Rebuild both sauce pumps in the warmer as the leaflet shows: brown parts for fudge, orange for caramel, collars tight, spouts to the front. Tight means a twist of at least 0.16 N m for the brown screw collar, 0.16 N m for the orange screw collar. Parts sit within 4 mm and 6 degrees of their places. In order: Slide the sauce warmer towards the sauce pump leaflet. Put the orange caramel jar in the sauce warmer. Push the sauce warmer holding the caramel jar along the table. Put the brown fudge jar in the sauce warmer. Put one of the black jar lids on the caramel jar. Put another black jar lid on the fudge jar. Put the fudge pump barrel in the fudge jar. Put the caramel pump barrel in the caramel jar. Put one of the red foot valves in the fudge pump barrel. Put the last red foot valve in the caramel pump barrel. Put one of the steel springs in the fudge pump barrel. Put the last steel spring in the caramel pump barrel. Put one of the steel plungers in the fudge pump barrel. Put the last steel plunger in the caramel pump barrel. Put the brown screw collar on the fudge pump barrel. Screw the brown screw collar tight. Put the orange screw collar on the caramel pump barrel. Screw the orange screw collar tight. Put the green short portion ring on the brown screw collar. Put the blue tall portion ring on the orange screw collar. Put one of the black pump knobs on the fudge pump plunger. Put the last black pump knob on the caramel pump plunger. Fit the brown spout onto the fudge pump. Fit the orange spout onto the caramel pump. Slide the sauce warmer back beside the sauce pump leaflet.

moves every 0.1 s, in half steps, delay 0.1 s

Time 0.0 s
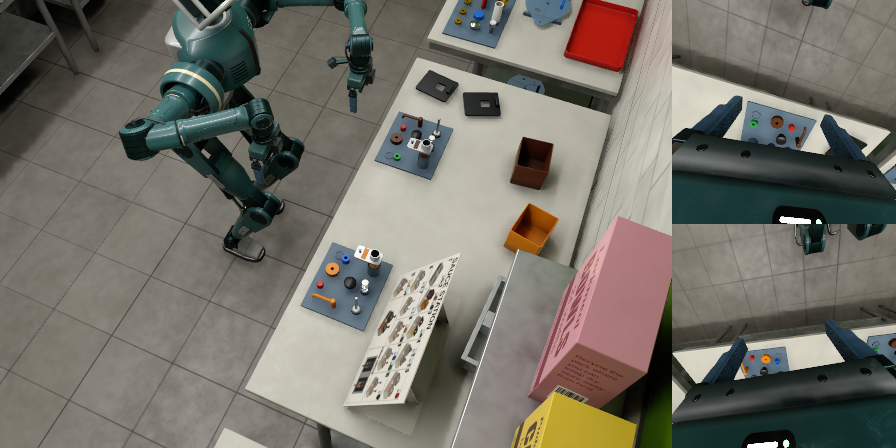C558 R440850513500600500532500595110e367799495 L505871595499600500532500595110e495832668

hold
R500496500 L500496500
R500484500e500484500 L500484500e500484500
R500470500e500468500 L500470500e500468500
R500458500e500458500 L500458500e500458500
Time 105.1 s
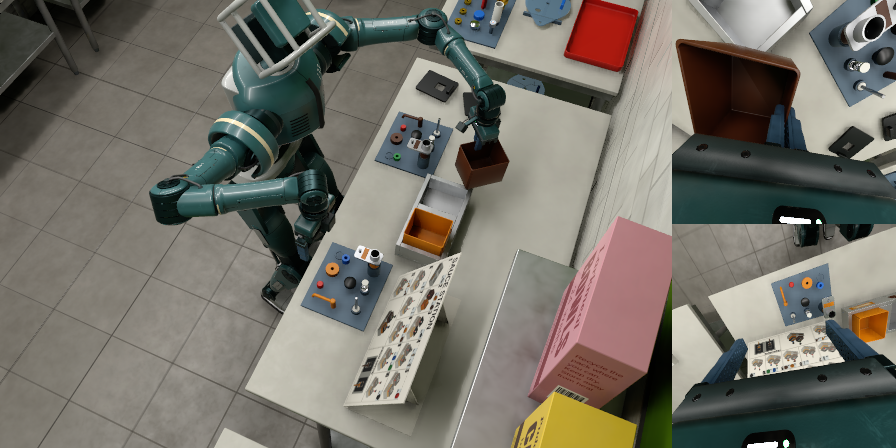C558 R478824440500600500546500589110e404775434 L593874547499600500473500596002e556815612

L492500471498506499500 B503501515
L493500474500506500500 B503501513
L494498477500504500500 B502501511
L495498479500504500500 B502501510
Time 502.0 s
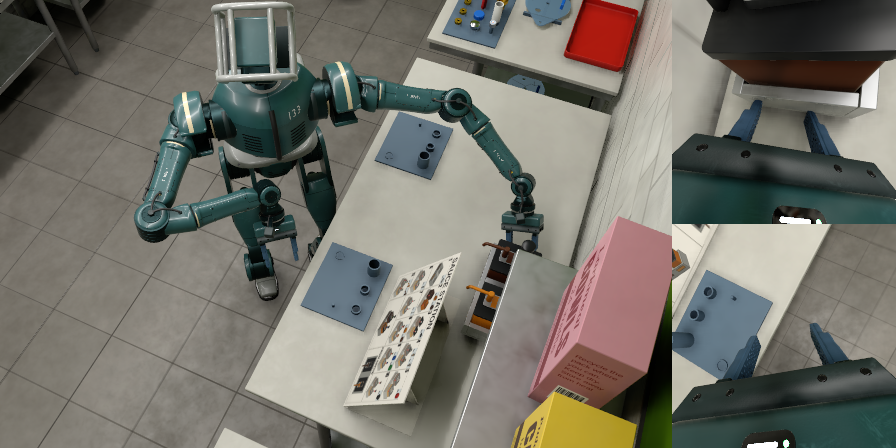C558 R449888456513585449404499473070e372832456 L624909471505574433416540537059e572839557

L463496441
L464496439e497500471
L462496438
L461494435
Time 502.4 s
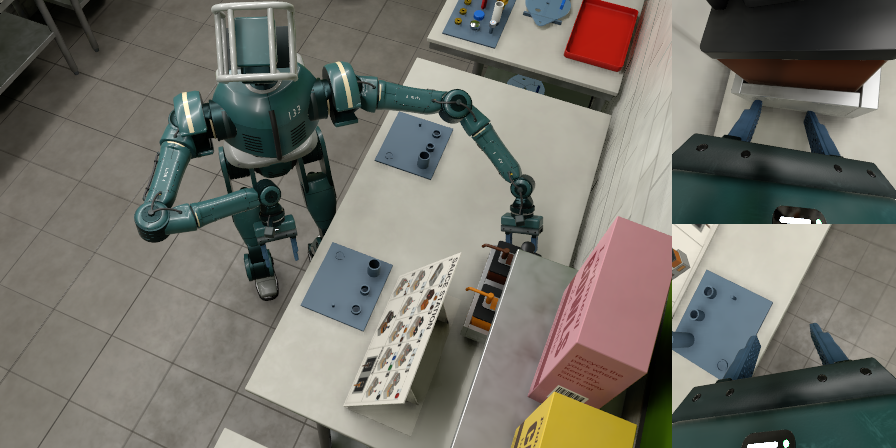C558 R449888456513585449404499473070e372832456 L623909469505574433416540537059e572838555

L461494435
L460492433
L460492433
L458492432
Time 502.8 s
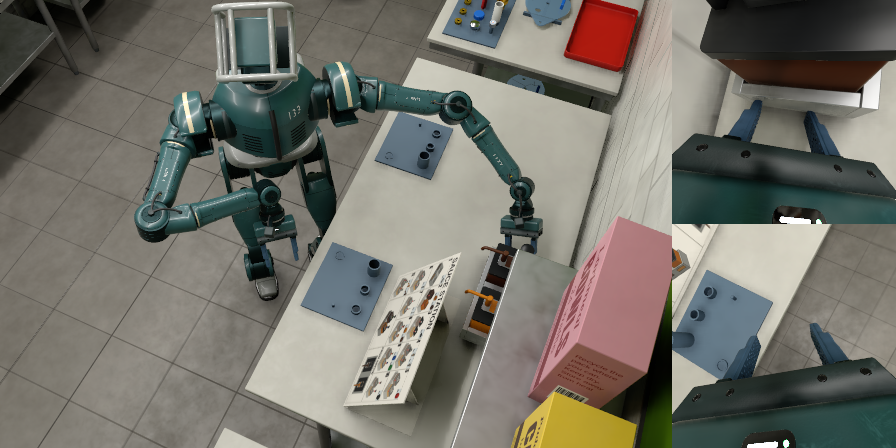C558 R449888456513585449404499473070e372832456 L623909467505574433416540537059e572838554

L457494434
L457494434
L459492434
L459492434
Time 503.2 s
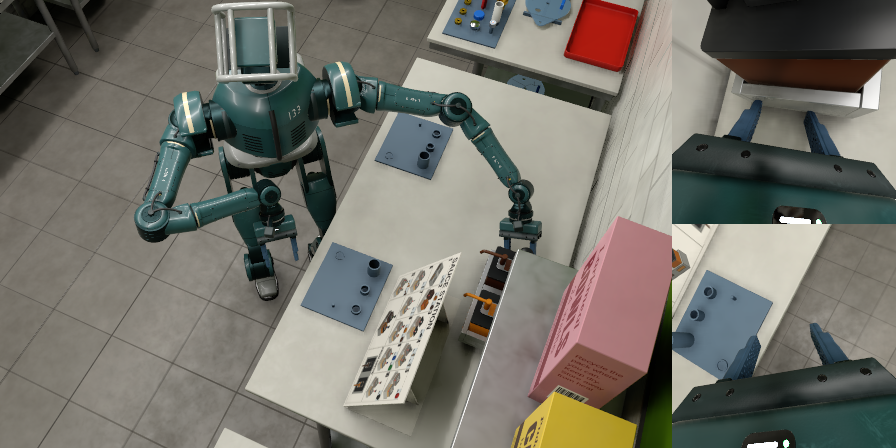C558 R449888456513585449404499474070e372832456 L622909465505574433416540537059e572838552

L459492434
L459494434
L457494434
L457494434
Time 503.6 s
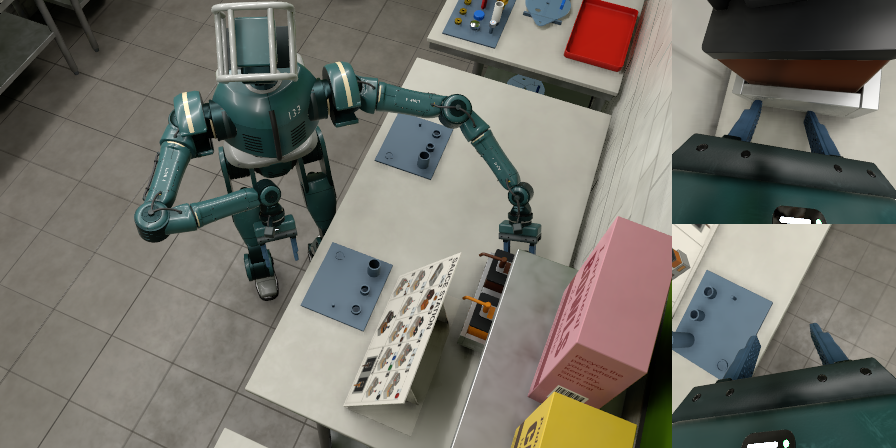C558 R449888456513585449404499473070e372832456 L621909463506574433416540537059e571839551

L457494434
L466496447
L476496463
L478496464
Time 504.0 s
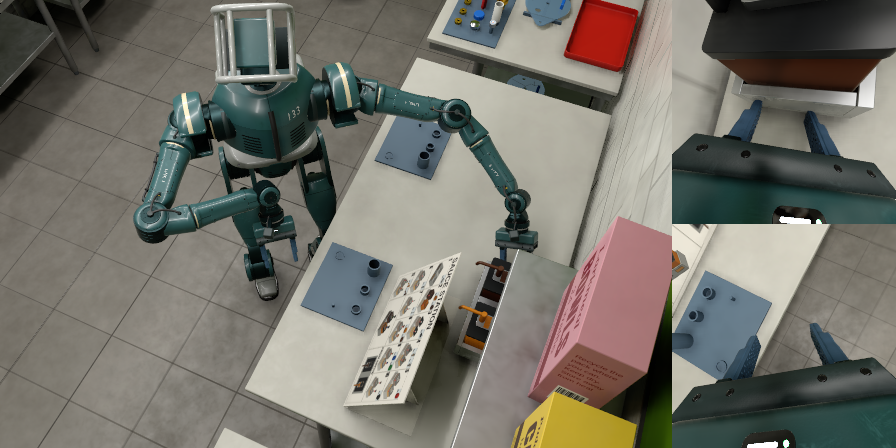C558 R449888456513585449404499474070e372832456 L617908457504573432416539537059e571839547

L477496461
L474496458
L473498455
L471496452
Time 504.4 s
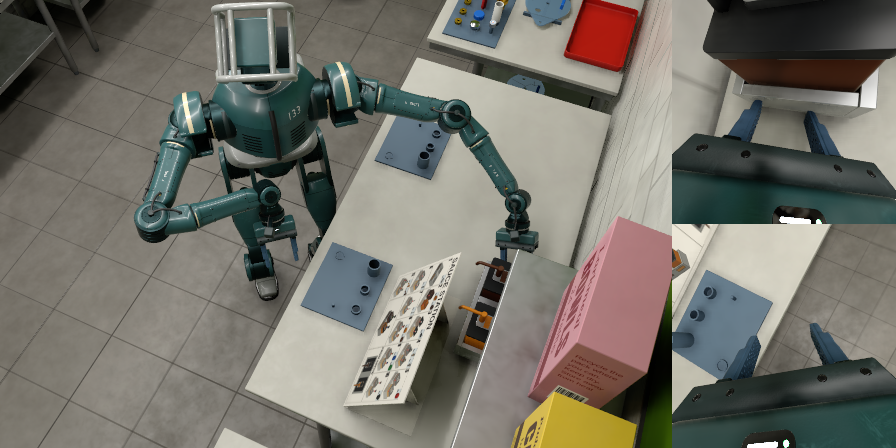C558 R449888456513585449404499473070e372832456 L618909456504574432416539537059e571839547

L467496450
L465494444
L463494441
L461494440
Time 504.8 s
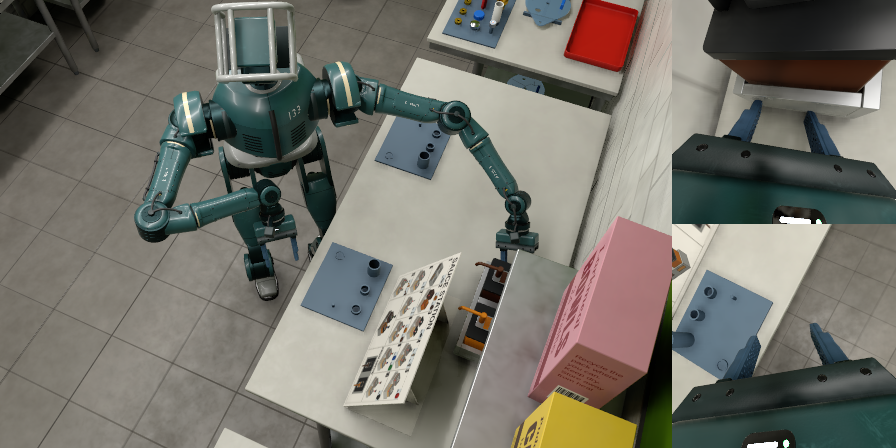C558 R449888456513585449404499473070e372832456 L617909454504574432416539537059e570840545

L466494447
L474496458
L475496460
L472496459
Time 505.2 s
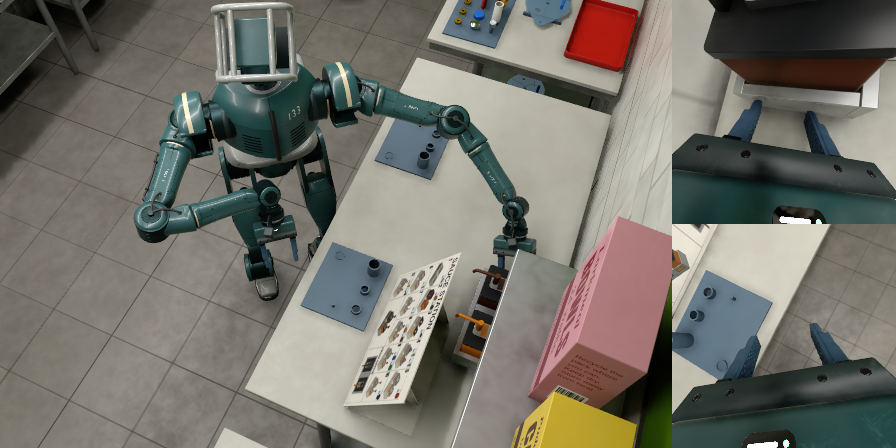C558 R449888456513585449404499474070e372832456 L615909450504573432416539537059e569840542

L472496454
L469496451
L465496449
L463494445
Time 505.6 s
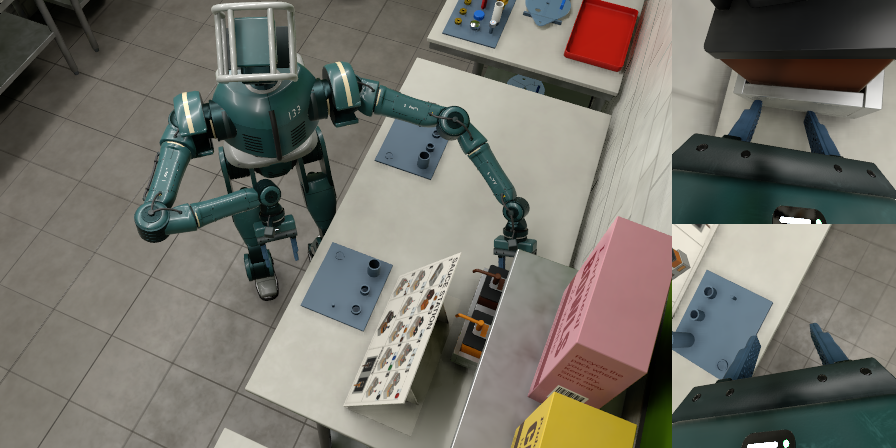C558 R449888456513585449404499473070e372832456 L616909450505574433416539537059e569840541

L463494445
L463494445
L464494448
hold
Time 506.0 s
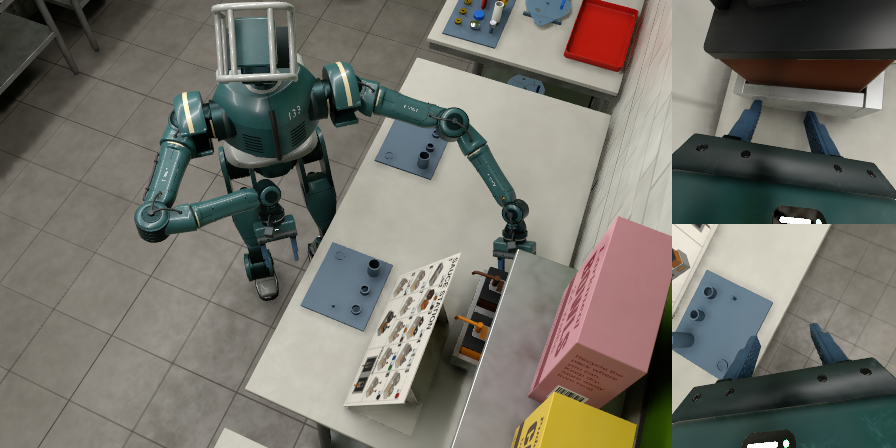C558 R449888456513585449404499473070e372832456 L615909448505574433416539537059e569840540

hold
hold
hold
hold
L472494468
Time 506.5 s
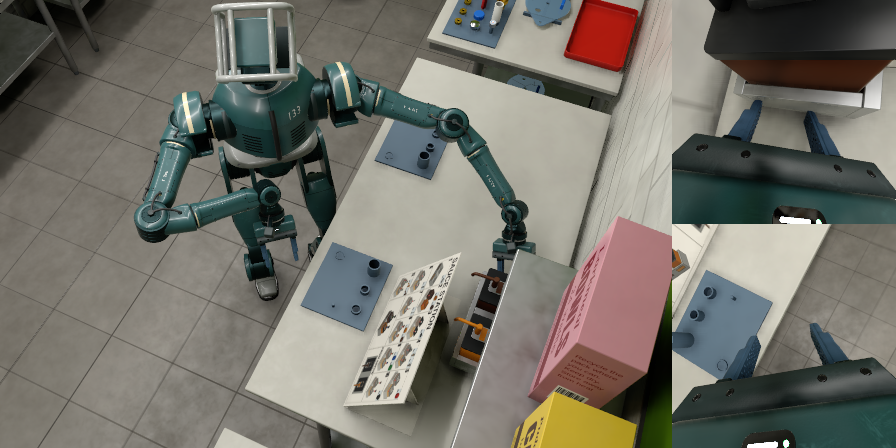C558 R449888456513585449404499474070e372832456 L615909448505574433416540537059e569840540

L475490483
L483486512
L493480539494502504540
L505470565493502501500
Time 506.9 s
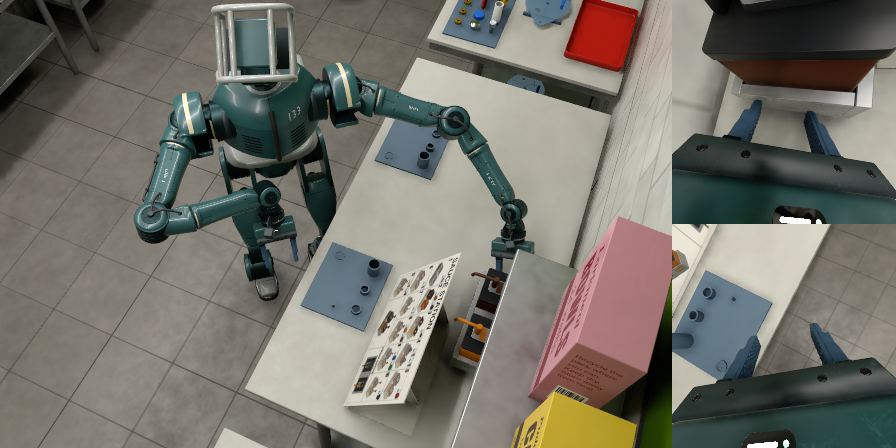C558 R449888455513585449404499474070e372832456 L612907449502572431416539538059e571838546

L509460572491504500500
L503444555484506496500
L495428540479510494500
L488424532477512493500
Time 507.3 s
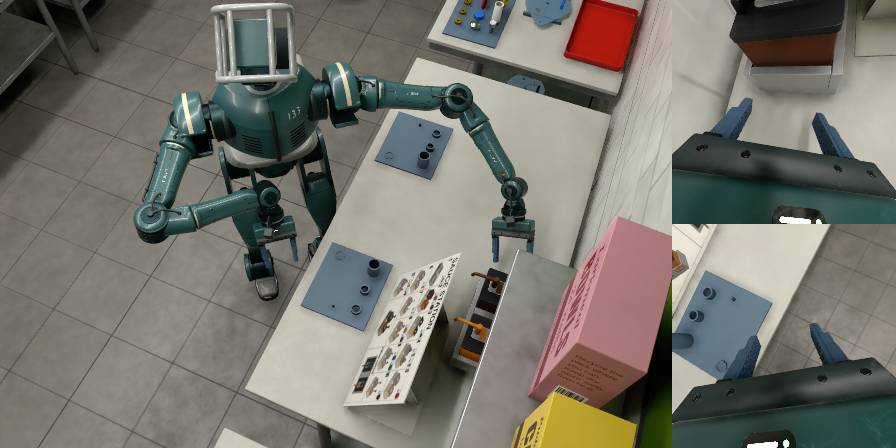C558 R449888455513585449404499474070e372832456 L614897463502565424418544536093e572834565

L486420527476510494500
L485422521476510494500
L485420517475512492500
L482424513477514493500
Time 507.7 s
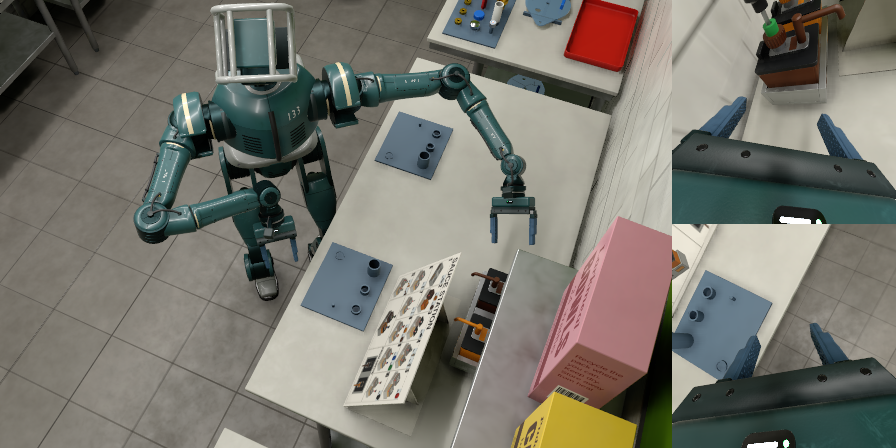C558 R449888456513585449404499474070e372832456 L611879469499550414424555534099e571832578

L480426512477516493500
L481426511478514491500
L485430508479512492500
L488448505483510494500
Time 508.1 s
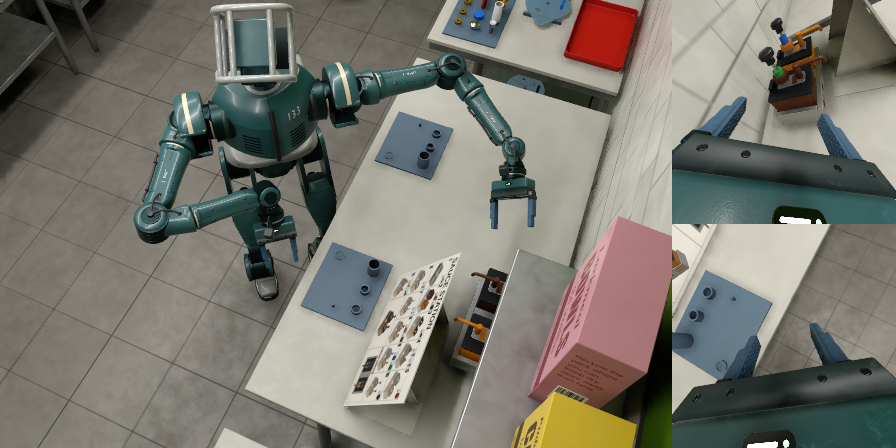C558 R449888456513585449404499474070e372832456 L607864471493537407430564531099e569831584

L492468503490506497500
L495486502496504500500
L497496501498502499500
hold
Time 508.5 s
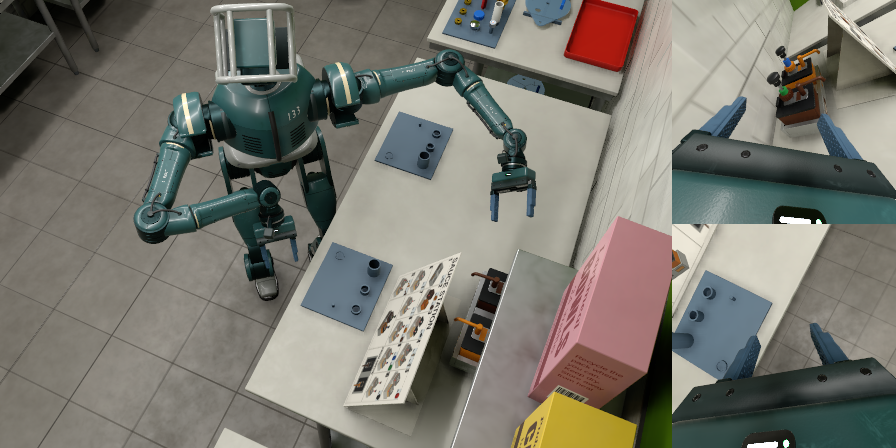C558 R449888456513585449404499474070e372832456 L605856472489529405434569529099e569831586

hold
hold
hold
hold
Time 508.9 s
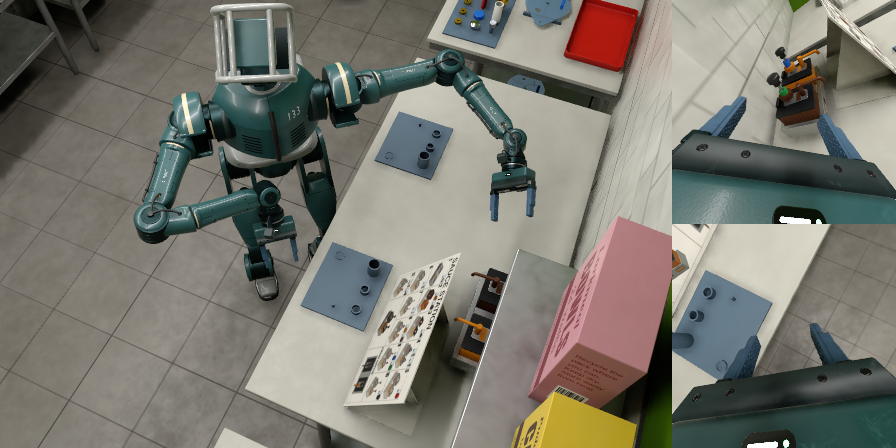C558 R449888456513585449404499474070e372832456 L605856472489529405434569529099e569831586

hold
hold
hold
hold
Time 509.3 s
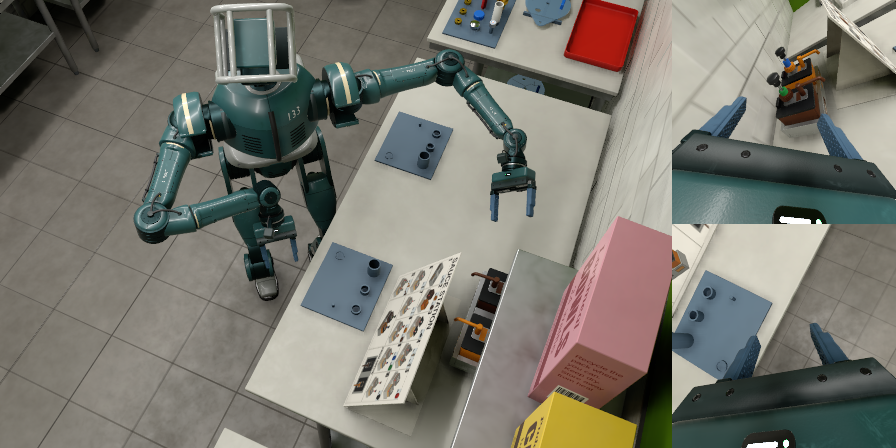C558 R449888456513585449404499474070e372832456 L605856472489529405434569529099e569831586

done
